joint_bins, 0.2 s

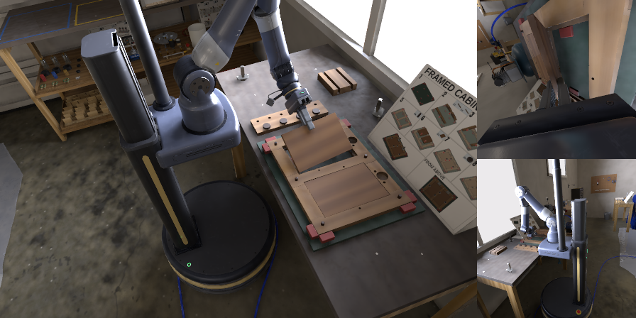R joints -4 49 117 -84 56 74, 388 -160 103, 10 -82 -57, -7 56 -82, 8. Torso joints 548. Base. Camera -22 -867 846, 14 66 -74, 94 -31 -10

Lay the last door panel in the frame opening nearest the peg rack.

130 128 124 134 129 123 0 128 128 128 128
